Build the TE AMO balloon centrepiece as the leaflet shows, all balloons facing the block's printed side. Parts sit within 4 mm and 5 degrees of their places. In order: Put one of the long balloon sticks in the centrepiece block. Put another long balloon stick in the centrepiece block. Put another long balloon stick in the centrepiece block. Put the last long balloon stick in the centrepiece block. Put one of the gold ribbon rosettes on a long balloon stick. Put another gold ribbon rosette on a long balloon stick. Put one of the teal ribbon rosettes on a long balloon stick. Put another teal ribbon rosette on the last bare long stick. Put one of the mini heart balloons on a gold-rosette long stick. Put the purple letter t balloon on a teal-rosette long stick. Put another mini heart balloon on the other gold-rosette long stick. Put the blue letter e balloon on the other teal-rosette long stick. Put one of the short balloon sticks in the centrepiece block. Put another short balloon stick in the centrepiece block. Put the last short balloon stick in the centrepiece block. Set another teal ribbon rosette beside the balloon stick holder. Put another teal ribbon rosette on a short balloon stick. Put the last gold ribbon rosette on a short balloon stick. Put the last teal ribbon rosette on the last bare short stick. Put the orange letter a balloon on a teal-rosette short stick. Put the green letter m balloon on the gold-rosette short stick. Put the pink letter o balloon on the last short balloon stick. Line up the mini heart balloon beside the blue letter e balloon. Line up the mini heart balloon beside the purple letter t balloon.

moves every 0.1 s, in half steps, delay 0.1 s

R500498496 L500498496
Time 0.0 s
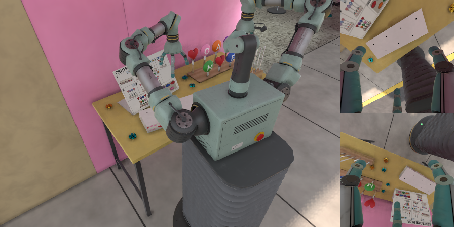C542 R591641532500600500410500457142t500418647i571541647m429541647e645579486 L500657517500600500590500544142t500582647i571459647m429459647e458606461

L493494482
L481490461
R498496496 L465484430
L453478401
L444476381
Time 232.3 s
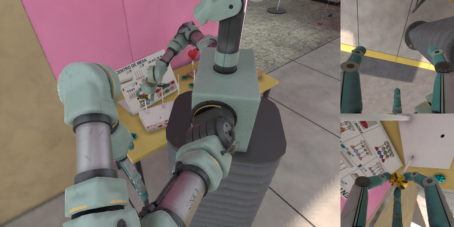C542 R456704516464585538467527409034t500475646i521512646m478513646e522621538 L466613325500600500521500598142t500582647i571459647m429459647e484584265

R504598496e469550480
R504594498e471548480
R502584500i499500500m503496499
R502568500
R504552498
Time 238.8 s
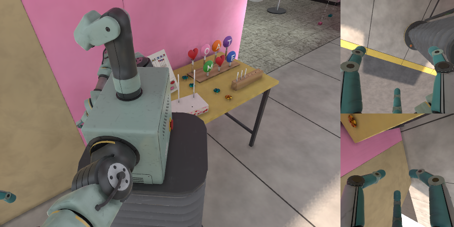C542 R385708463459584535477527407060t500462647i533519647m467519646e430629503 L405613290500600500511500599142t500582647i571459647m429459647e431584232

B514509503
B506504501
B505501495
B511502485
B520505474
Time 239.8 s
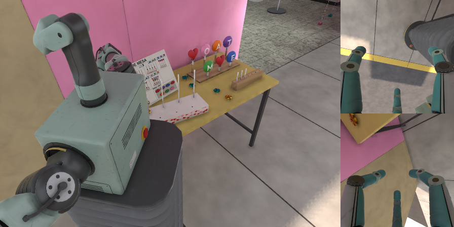C542 R375708469464584540464527411060t500462647i533519647m467519646e424629503 L371613296500600500524500597142t500582647i571459647m429459647e387584235

B554511432
B555511431
B554511431
B552511433
B549510438
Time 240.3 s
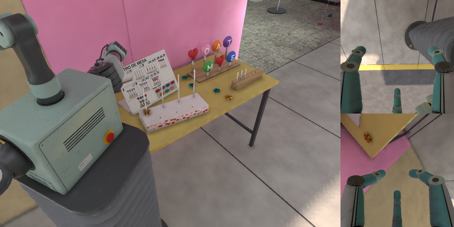C542 R375708488475584548443527423060t500462647i533519647m467519646e431629508 L327613321500600500548500588142t500582647i571459647m429459647e328584258

B544509444
B538509451
B532508459
B524506469
B516504480
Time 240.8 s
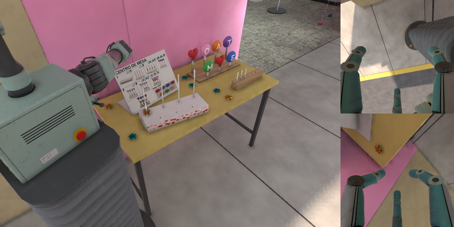C542 R378708502485584552428527436060t500462647i533519647m467519646e438629511 L298613348500600500565500576142t500582647i571459647m429459647e287584286

B507502491
hold
hold
R505506516494506500500
R502516538486512501500
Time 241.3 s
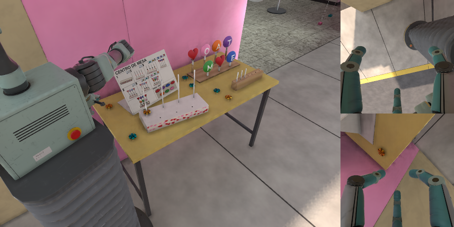C542 R380708504487584553426527439060t500462647i533519647m467519646e439629511 L295612353500600500567500574142t500582647i571459647m429459647e280584292

R504528564478520499500
R509536580472526500500t500499500
R516538587468528502500
R520538591468530502500i501501500m499501501
R520538595466532502500m499501501
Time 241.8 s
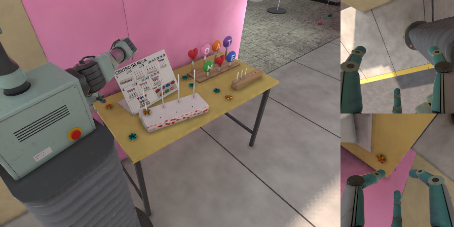C542 R381714516494591541418519446061t500461647i533519647m467519646e444626511 L294613354500600500567500574142t500582647i571459647m429459647e280584292

R520540597466532502500t500499500m499501500
R520542597466532502500
R520542597468532502500
R518542595468532502500
R516538593470530504500
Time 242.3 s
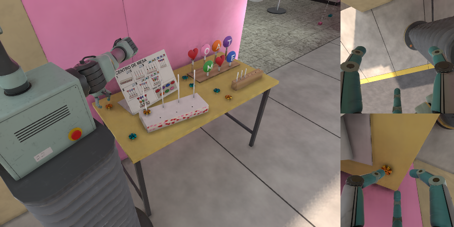C542 R386723535500598519408507462063t500460647i534520647m466520647e443626511 L294613354500600500567500574142t500582647i571459647m429459647e280584292

R513530579474526504500
R510522561478520503500
R506512536486514501500
hold
R502500504
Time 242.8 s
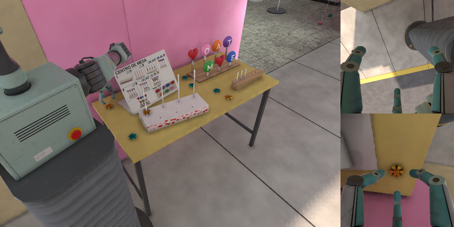C542 R388730550500600500402500478063t500460647i534520647m466520647e434632511 L294613354500600500567500574142t500582647i571459647m429459647e280584292

hold
hold
hold
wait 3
R500520496500498502500
R498542496500496502500
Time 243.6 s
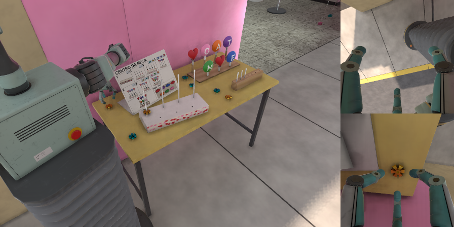C542 R389730550500600500402500480063t500460647i534520647m466520647e432633511 L294613354500600500567500574142t500582647i571459647m429459647e280584292

R498560496
R496562498
R500558498502498500500
R500552498
R502534498
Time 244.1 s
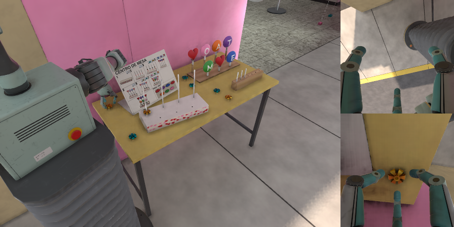C542 R388742550500600499403500478063t500460647i534520647m466520647e426642508 L294613354500600500567500574142t500582647i571459647m429459647e280584292

R502518498
R500504498500500500500e484504497
Rt500505500i496498500m504498500
Rt500512500i489494500m510494500
R502500498t500512500
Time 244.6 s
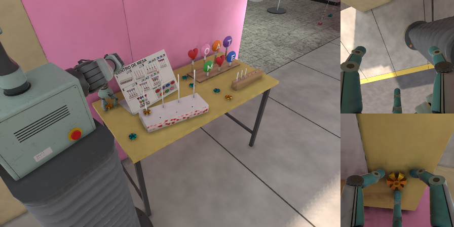C542 R388745550500600500403499477061t500462647i534519647m467519647e424643508 L294613354500600500567500574142t500582647i571459647m429459647e280584292

R502488500t500513500i489494500m510494500
R502472500t500502499i498499499m502499499
R502450500t500504498i495497498m505497498
R504432498t500504498m505497498
R504428496i495497499
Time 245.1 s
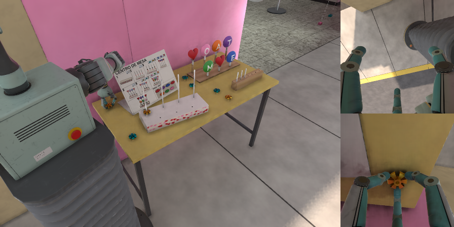C542 R388742550500600500403500477039t500473646i524514646m476514646e426641509 L294613354500600500567500574142t500582647i571459647m429459647e280584292

R502434496
R502454498i496498499
hold
Rm503497499
hold
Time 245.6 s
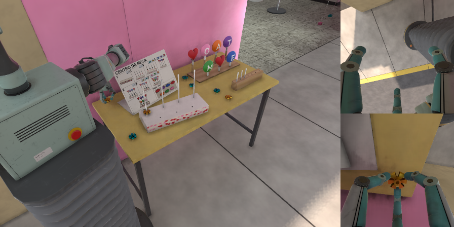C542 R388731550500600500403500477037t500474646i523513646m477514646e432633511 L294613354500600500567500574142t500582647i571459647m429459647e280584292

hold
hold
hold
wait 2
R497472490
R493446482
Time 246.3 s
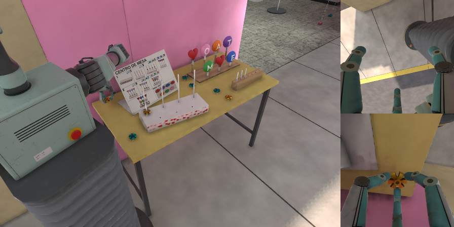C542 R388731550500600500403500477037t500474646i523513646m477513646e432633511 L294613354500600500567500574142t500582647i571459647m429459647e280584292

R492410470e535442510
R493388460i497497498e543428509
R501374454
R509370451
R521368455
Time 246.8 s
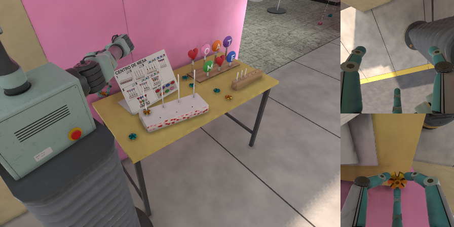C542 R386712544500600500403500477037t500474646i523513646m477513646e440622512 L294613354500600500567500574142t500582647i571459647m429459647e280584292

R531368460
R542370473500498498500
R551370491
R561376514
R567386538498498500500
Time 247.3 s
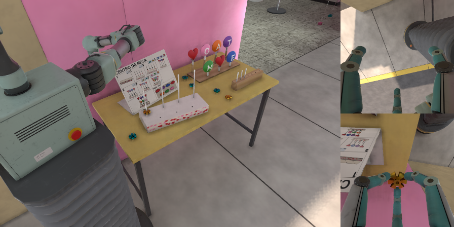C542 R393686538500600501403500477036t500474646i523513646m477513646e454610509 L294613354500600500567500574142t500582647i571459647m429459647e280584292

R572398555
R573410567
R566428564
R556444554
R536466534
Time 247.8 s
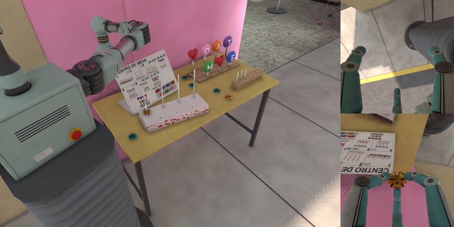C542 R407667550499600500403499476036t500474646i523513645m477513646e463606506 L294613354500600500567500574142t500582647i571459647m429459647e280584292

R519482517
hold
hold
hold
hold
B494498504
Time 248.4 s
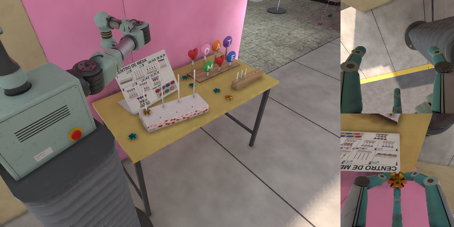C542 R411664553500600500403500476036t500474646i523513645m477513646e463605506 L294613354500600500567500574142t500582647i571459647m429459647e280584292

B483493511
B470488519
B460484526
B451481532
B444478536
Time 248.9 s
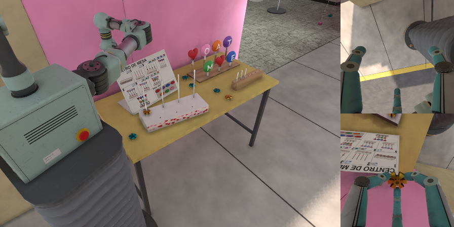C542 R413664549500600500405500470036t500474646i523513645m477513646e471605504 L309613342500600500562500578142t500582647i571459647m429459647e304584277

B441476538
B442476538
B445478536
Ri498496499 B451480533
B459483527
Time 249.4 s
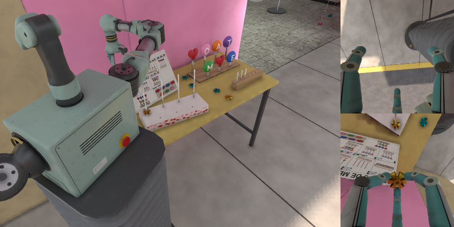C542 R421664540500600500409500458036t500474646i523513645m477513646e480605503 L344612322500600500552500585142t500582647i571459647m429459647e341584259

B468488521
B480493513
B491496505
B494494497
B489486490
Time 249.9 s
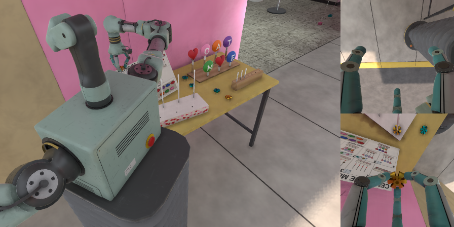C542 R425664535499600500412499452036t500474646i523512646m477513646e486605503 L364612313499600500546500589142t500582647i571459647m429459647e364584250

B481476484
B472467478
Ri497498499m502497499 B465460473
B461454470
B459452469
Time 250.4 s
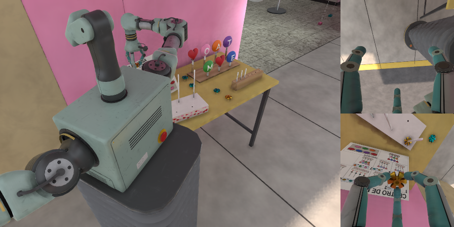C542 R452664544500600500409500458036t500474646i523512646m477513646e514605507 L375613326500600500552500585142t500582647i571459647m429459647e374584263

B459452469
B460453469
B463457471
B468462475
B474469480
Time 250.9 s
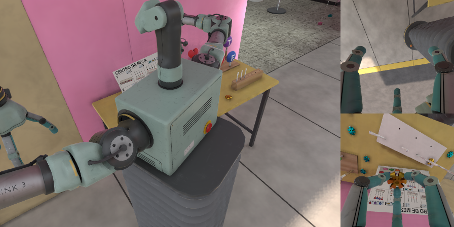C542 R505665555500600500405500469036t500474646i523512646m477513646e560605511 L404613348500600500561500579142t500582647i571459647m429459647e394584284

B481477485
B489487491
hold
hold
hold
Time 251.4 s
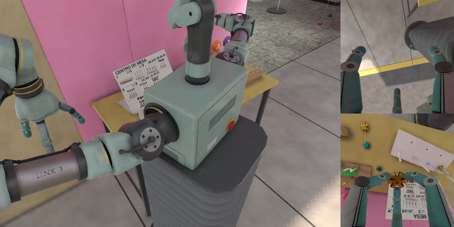C542 R528664557499600500404499473036t500474646i523512646m477513646e580605511 L417612355499600500565501576142t500582647i571459647m429459647e403585292

hold
R512498499500500500500
hold
hold
hold
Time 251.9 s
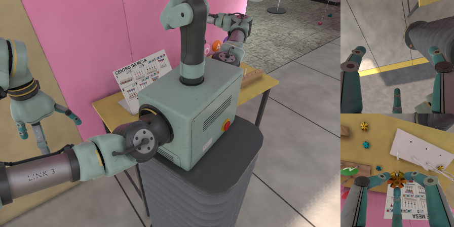C542 R526664557500600500404500473036t500474646i523512646m477513646e580605511 L416613354500600500565500576142t500582647i571459647m429459647e403584292

hold
hold
hold
hold
hold
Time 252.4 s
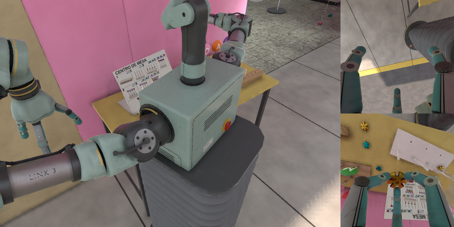C542 R526664557500600500404500473036t500474646i523512646m477513646e580605511 L415613355500600500565500576142t500582647i571459647m429459647e403584293

R508512497
R508528497
R508538497
R504538498
R502526498
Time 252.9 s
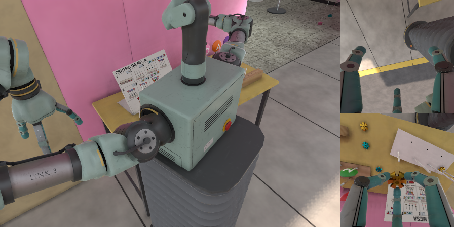C542 R527668557500600500404500473036t500474646i523512646m477513646e580606511 L416613354500600500565500576142t500582647i571459647m429459647e403584293

R502514498
hold
hold
hold
hold
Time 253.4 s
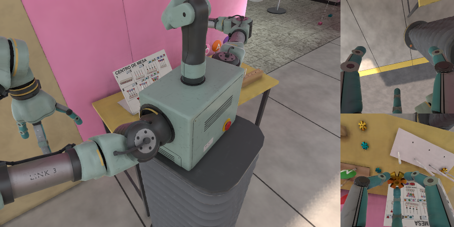C542 R527672557500600500404500473036t500474646i523512646m477513646e581607511 L416613355500600500565500576142t500582647i571459647m429459647e403584293

hold
R500496496
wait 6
R509506485
R518514473
R526522462
R527524460
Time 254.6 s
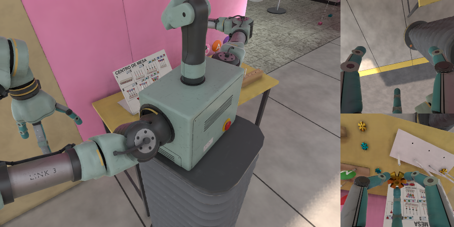C542 R529673555500600500404500473036t500474646i523512646m477513646e584608510 L416613355500600500565500576142t500582647i571459647m429459647e403584293

R522524470
R513524481
R505524490
R502522494
hold
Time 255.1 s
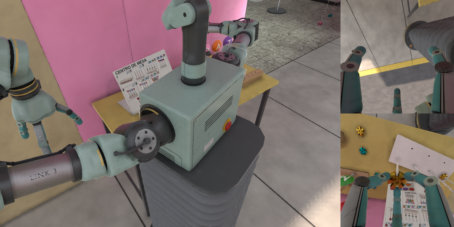C542 R532678550500600500404500473036t500474646i523512646m477513646e587609508 L416613354500600500565500576142t500582647i571459647m429459647e403584293

R502506496
hold
hold
hold
hold
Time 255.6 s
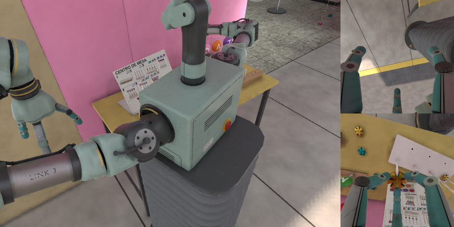C542 R532680550500600500404500473036t500474646i523512646m477513646e587610508 L416613354500600500565500576142t500582647i571459647m429459647e403584293

R500496498
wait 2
R502512498
R502530498
R502542498
R500544498504500500500
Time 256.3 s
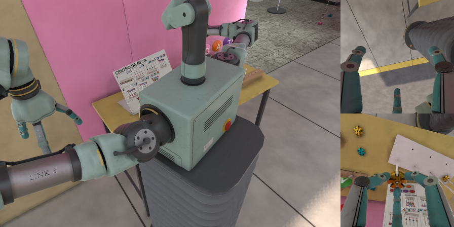C542 R532683550500600500404500473036t500474646i523512646m477513646e587610508 L416613354500600500565500576142t500582647i571459647m429459647e403584293

R500536496512500497500
R500528494522500495500
R499524492534500494500
R499524492542500491500
R499528490546500491500
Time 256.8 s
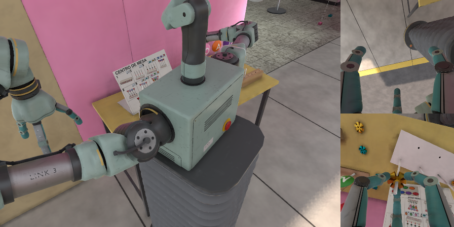C542 R532691550504599512404507474036t500474646i522512645m477513646e587612508 L416613355500600500565500576142t500582647i571459647m429459647e403584293

R499530492545500489500
R498534494545500489500
R498536496545498489500
R498542496542498491500
R498552496534500494500
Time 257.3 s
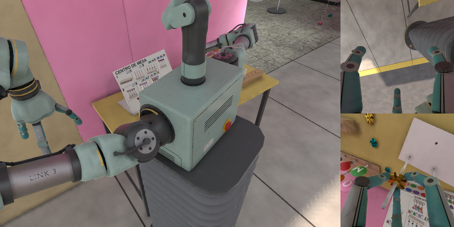C542 R532697550512590542405523478036t500474646i522512645m476512646e587614508 L416613354500600500565500576142t500582647i571459647m429459647e403584293

R498568496e459526517
R500584498i499498500m502499500e455528517
R500596498504498500500i500499500m501499500e449532517
R500600498
R500592496
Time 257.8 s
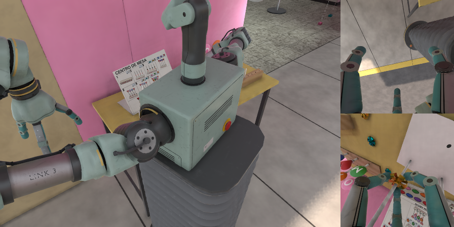C542 R531715550513584553406527480035t500475646i522512645m477513646e578621512 L416613354500600500565500576142t500582647i571459647m429459647e403584293

R502580498t500504499i499498500m503497499
R502566498i498498500
R502552498t500503499i499499500m502498499
R500532498
hold
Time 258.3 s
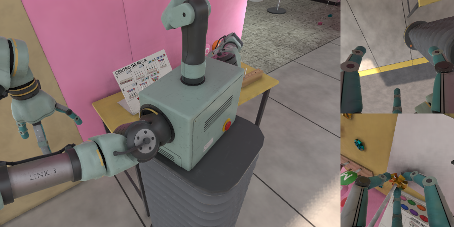C542 R531728550513584553406527480034t500475646i521511646m477513646e572627513 L416613354500600500565500576142t500582647i571459647m429459647e403584293

Rm502497499
hold
Rm503497499
Rt500504499m503496499
Rt500502499m502498499
Rt500501500i500501500m499500500
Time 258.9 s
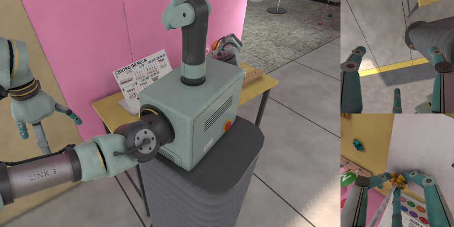C542 R531729550513584553406527480033t500475646i520510645m478512646e571628513 L416613354500600500565500576142t500582647i571459647m429459647e403584293

Rt500499500i502501500m498501500
Rt500497500i503502500m497502500
Rt500496500i505503501m496502500
R502498498t500491500i510507502m493505500
Rt500490500i515510502m493505500
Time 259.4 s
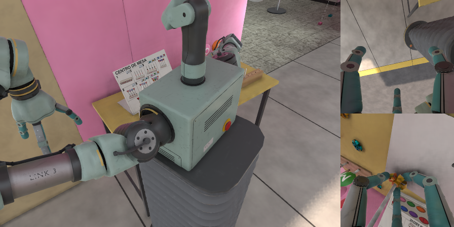C542 R531730550513584553406527480037t500472646i520510644m475513646e571628513 L416613354500600500565500576142t500582647i571459647m429459647e403584293

Rt500493500i517512503
Ri518513503
Ri519513503
R499496490i520513503m499501500
R496486476i521514503
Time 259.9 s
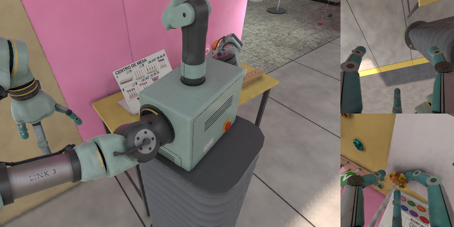C542 R531729550513584553406527480053t500462646i525514644m468518646e571628513 L416613354500600500565500576142t500582647i571459647m429459647e403584293

R496464464i521514504
R495438460i520512503
R496412462i514508502
R494394464i497497500
R499402452496496498500i488492499
